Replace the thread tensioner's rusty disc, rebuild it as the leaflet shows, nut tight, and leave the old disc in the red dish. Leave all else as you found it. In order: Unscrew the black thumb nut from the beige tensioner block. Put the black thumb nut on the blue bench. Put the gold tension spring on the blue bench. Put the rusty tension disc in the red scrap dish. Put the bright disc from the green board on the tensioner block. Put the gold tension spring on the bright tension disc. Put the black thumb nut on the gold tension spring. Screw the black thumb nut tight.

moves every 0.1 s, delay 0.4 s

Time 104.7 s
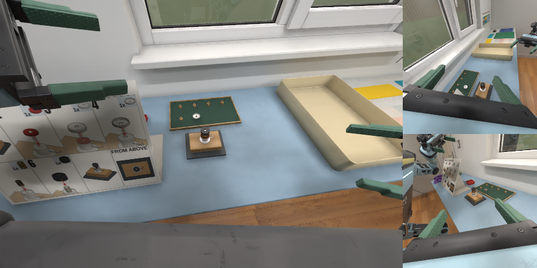C554 R573557281411525537537492593110e626593201 L467524303577529557545539420110e369561261 E501554

hold
B500501502
B499505506
B497510511
B496515517
B495520523
B494524528
B493528533
B492531536
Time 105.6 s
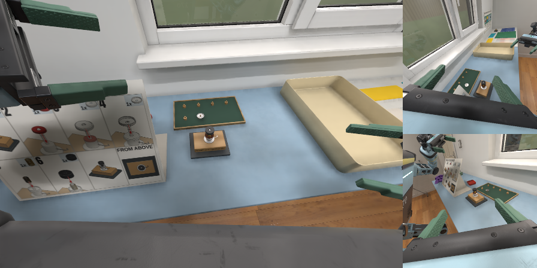C554 R573557281411525537537492593110e626593201 L467524303577529557545539420110e369561261 E501554

B491533539
B491535541
B491536543
B490536543
B490536542
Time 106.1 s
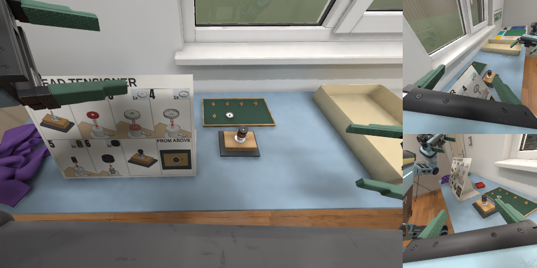C554 R573557281411525537537492593110e628593199 L467524303577529557545538420110e372561263 E501554

B491535541
B491533540
B492531538
B493529534
B493525530
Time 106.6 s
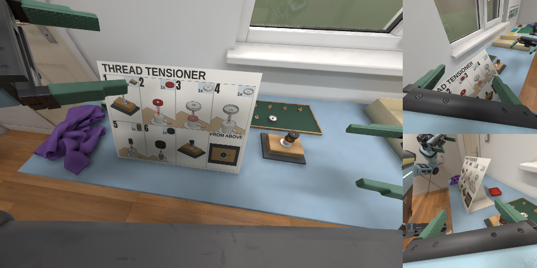C554 R573557281411525537537492593110e626593201 L467524303577529557545539420110e369561261 E501554

B494521525
B496517519
B498512514
B499507509
hold
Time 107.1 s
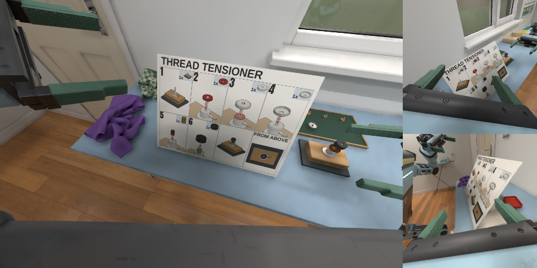C554 R573557281411525537537492593110e626593201 L467524303577529557545538420110e370561261 E501554

hold
hold
hold
hold
E496500
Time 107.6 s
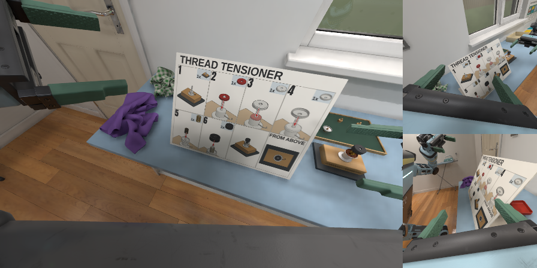C554 R573557281411525537537492593110e626593201 L467524303577529557545539420110e369561261 E501554

E477498
E446495
E412492
E387489
E378488
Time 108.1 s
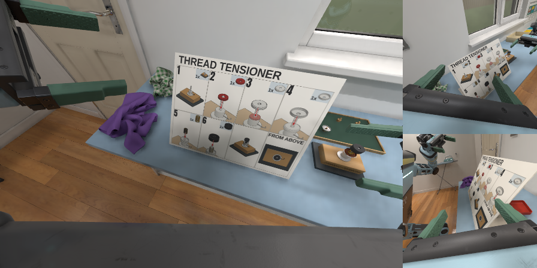C554 R572557283410525535534492594110e627593204 L465524302575529559547539421110e369561257 E500554

E387489
E414492
E449495
hold
hold
